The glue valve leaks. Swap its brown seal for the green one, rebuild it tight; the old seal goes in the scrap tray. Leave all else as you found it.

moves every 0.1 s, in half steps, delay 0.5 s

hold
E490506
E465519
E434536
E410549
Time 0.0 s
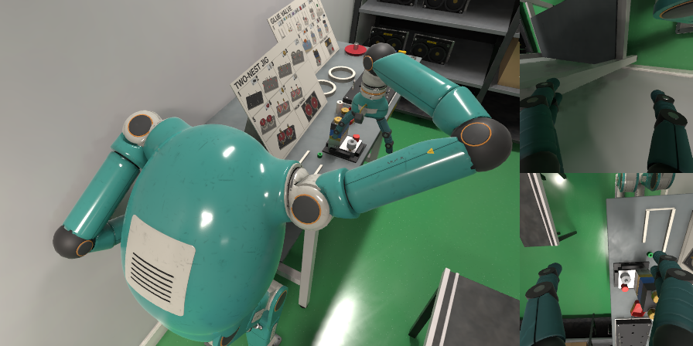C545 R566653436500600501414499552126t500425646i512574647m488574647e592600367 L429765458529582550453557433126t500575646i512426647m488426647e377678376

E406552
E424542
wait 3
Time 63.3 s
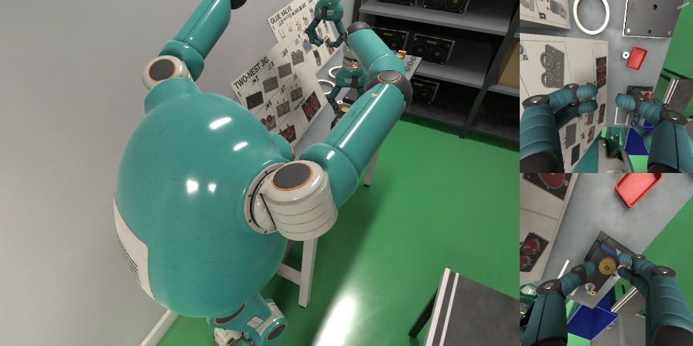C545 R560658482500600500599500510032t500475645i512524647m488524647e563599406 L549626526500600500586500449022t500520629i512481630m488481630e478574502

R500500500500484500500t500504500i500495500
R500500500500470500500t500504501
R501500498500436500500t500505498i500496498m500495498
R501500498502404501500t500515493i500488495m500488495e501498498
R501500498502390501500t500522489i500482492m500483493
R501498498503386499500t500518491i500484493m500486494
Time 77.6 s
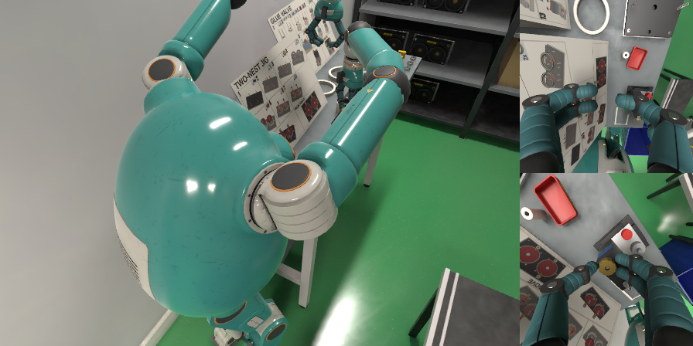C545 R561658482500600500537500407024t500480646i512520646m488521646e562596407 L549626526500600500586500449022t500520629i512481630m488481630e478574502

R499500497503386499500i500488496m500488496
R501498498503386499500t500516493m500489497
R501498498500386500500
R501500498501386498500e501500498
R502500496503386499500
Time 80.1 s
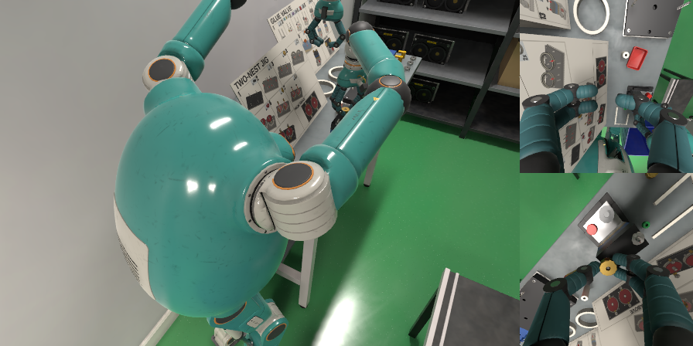C545 R561658482500600500411500455016t500484645i512517646m488517646e563601407 L549626526499600500586500449022t500520629i512481630m488481630e478574502

R501500498m500493498
R501500498500500500500
Rt500511496
hold
Rt500509497i500494498m500494498
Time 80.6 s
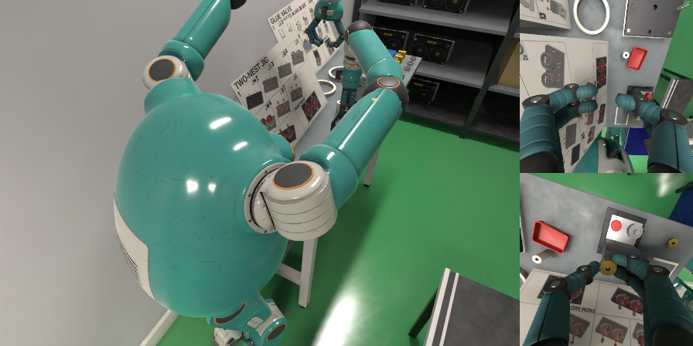C545 R561658482500600500482500402016t500483645i512516646m488517646e562602407 L548626526500600500586500449022t500520629i512481630m488481630e478574502

R501500498500500500500t500503499i500498499m500498499
R501500498500506500500t500499500i500501500m500501500
R503494499500544500500t500498500i500502500m500502500
R503488499500586500500t500497500i500504500m500504500
R503486499497604501500t500496500i500505500m500504500
R500486500497608501500t500495500i500505500m500505500e496488500
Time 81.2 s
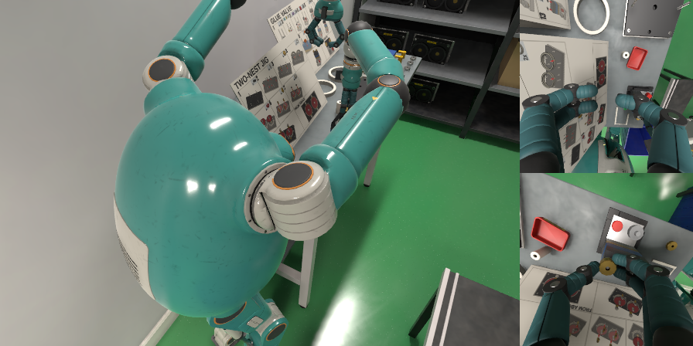C545 R561658482500600500485500401017t500483645i512516646m488517646e563601407 L549626526500600500586500449022t500520629i512481630m488481630e478574502

R498492499497610501500m500503501e498488499
R501496498500610500500e503492499
R501500498500608500500
R501500498497608501500i500501501
R498502499497608501500
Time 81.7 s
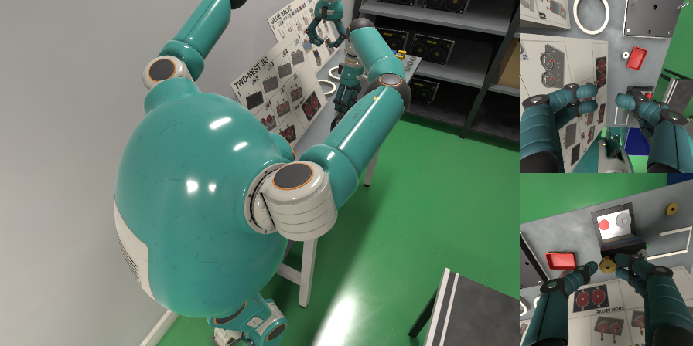C545 R561655482500600500429500430026t500478646i512521646m488521646e563601407 L549626525500600500586500449022t500520629i512481630m488481630e478574502

R498500499497608501500e503494499
R499500497500610500500
R499500497500610500500
R498498499499608502500
R498500499497608501500e495492502
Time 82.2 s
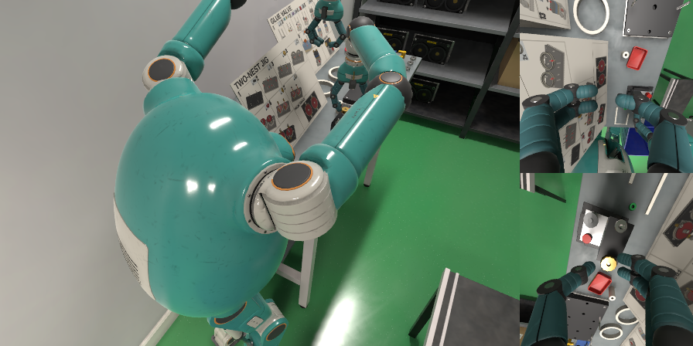C545 R562655481500600500403500525031t500475646i512523646m488524647e563599406 L549626525499600500586500449022t500520629i512481630m488481630e478574502

R497502501497608501500
R497498501500610500500
R498500499499610502500
R500500500497608501500e497494501
R499500502497608501500
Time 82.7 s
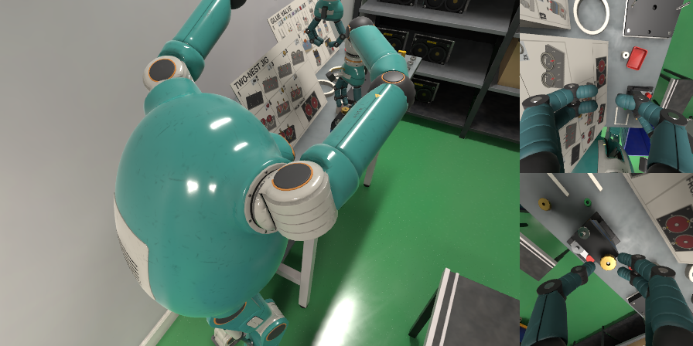C545 R561655481500600500481500598031t500475646i512524647m488524647e564598406 L549626525500600500586500449022t500520629i512481630m488481630e478574502

R498498504498608499500
R499500502500610500500e496494500
R499500502500610500500
R499500502499608502500
R499506502497608501500e498496504
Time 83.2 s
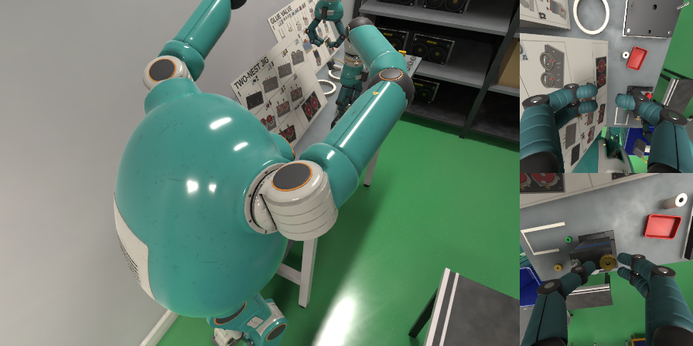C545 R561655481500600500567500574031t500475646i512524647m488524647e563597406 L549626525499600500586500449022t500520629i512481630m488481630e478574502

R501506503497610501500
R502508501498610499500
R500510500500608500500
R500514500499600502500e496500500
R502510501499564502500e495498502
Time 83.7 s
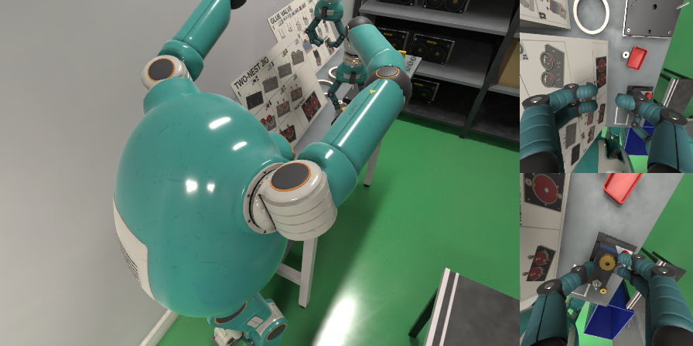C545 R560655482500600500595500470031t500475646i512524647m488524647e562595407 L549626525499600500586500449022t500520629i512481630m488481630e479574502

hold
hold
R500498500500500500500
R500498500
Rt500505500i500495500m500495500
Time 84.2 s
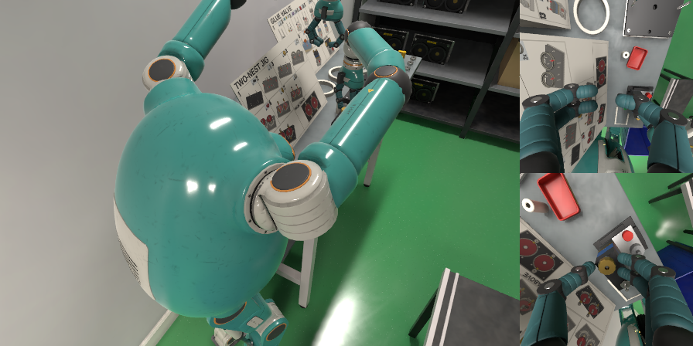C545 R561658482500600500539500408031t500475646i512524647m488524647e562596407 L549626525500600500586500449022t500520629i512481630m488481630e478574502

R500500500500498500500i500494500m500494500
R500500500500496500500t500505500i500494500
Rt500502499i500498499m500498499
R500500500500494500500t500508497i500494498m500494498
R500500500500484500500t500515494i500489496m500489496
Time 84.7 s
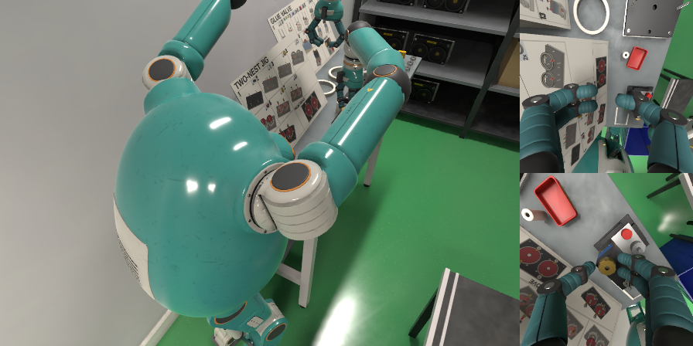C545 R561658482500600500535500407031t500475646i512524647m488524647e562595407 L549626525500600500586500449022t500520629i512481630m488481630e478574502

R500500500501470498500t500520491i500484494m500484494
R498500499501436498500t500520491i500484494m500484494
R499498497500404500500t500519492i500485494m500485494
R499498497502390501500t500518493i500486495m500486495
R499500497503386499500t500517493i500487495m500488495e505500498
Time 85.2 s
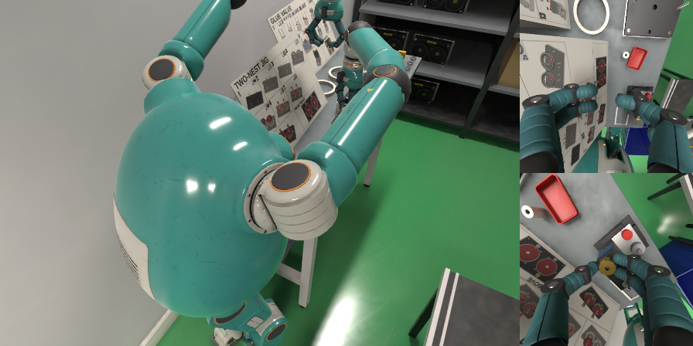C545 R561658482500600500540500408019t500482645i512517646m488517646e562596407 L549626526500600500586500449022t500520629i512481630m488481630e478574502

R499498497503386499500t500516494m500488496
R501498498502386501500t500515494i500488496m500489496
R501500498502384501500t500514494i500489496
R501500498501386498500i500490496m500490496e503500499
R502500496501386498500t500513495m500491497
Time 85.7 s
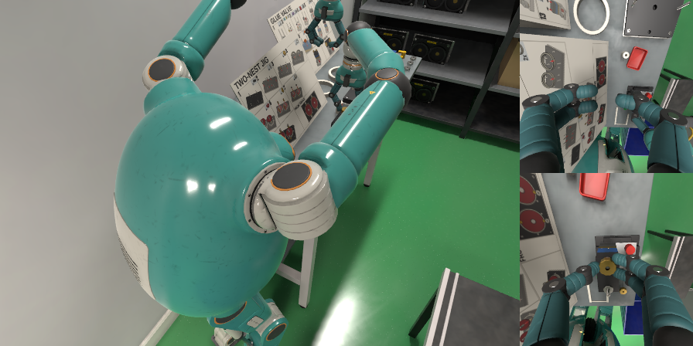C545 R560658482500600500592500462016t500483645i512516646m488516646e562597407 L549626526500600500586500449022t500520629i512481630m488481630e478574502

R502500496503386499500t500512495i500490497
R503500499502386501500e501502498
R503500499500386500500
R503500499501386498500
R503500499503386499500t500511496i500490496
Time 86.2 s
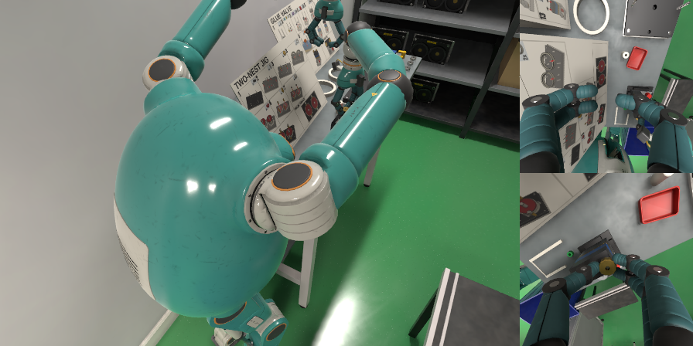C545 R560658481500600500577500563016t500483645i512516646m488516646e563598406 L549626526499600500586500449022t500520629i512481630m488481630e478574502

R503500499502386501500m500491497e500500500
R502500501500384500500
R502500501501386498500t500510496
R502500501503386499500
R502500501502386501500e499500502
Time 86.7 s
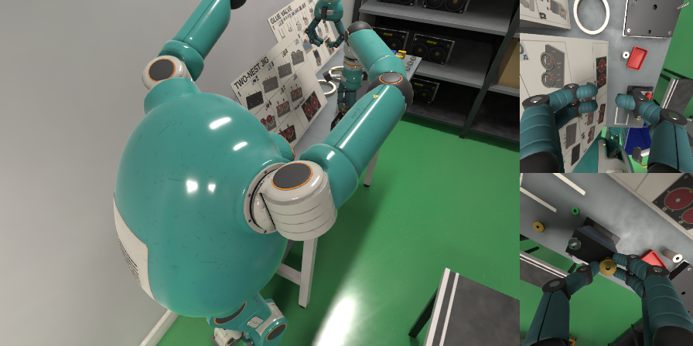C545 R561658481500600500481500598016t500483645i512517647m488516646e564599406 L548626526500600500586500449022t500520629i512481630m488481630e478574502

R502500501501386498500
R502500501501386498500
R500500500503386499500
R499500502502386501500e500498500
R500500500500384500500
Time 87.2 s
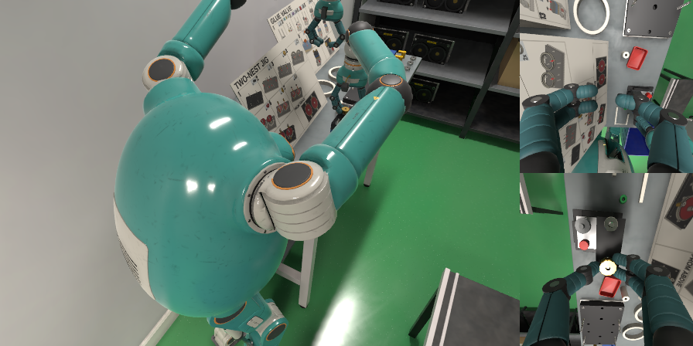C545 R561658482500600500404500529016t500483645i512517646m488517646e564600406 L549626526499600500586500449022t500520629i512481630m488481630e478574502

R500500500501384498500
R500500500503394499500t500512496
R500500500502434501500
hold
R500500500500496500500
